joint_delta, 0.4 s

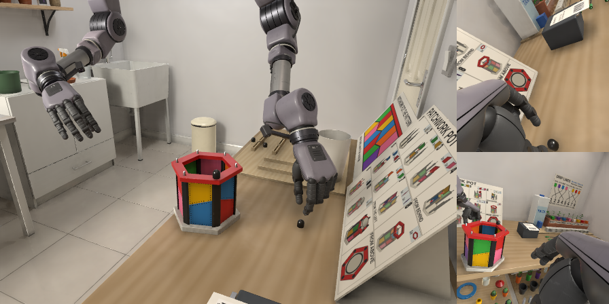R joints -7 -5 76 -124 63 111, 349 12 182, -16 43 -89, 64 73 24, 96, tips 15 -12 123, 26 105 124, 5 106 125, -16 106 122, -40 102 103. L joints -20 25 64 -18 -20 69, 271 536 60, 0 0 -100, -77 -64 0, 14, tips 15 -26 124, 22 -67 125, 5 -43 74, -11 -40 66, -27 -37 59. Torso joints 732. Base. Camera 865 594 426, -85 -35 -39, -39 92 2

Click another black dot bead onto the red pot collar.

Rt500500500i500500500m500500500r500500500 L504497488489508509501t500500500i500500500m500500500r500500500l500500499 B500500500
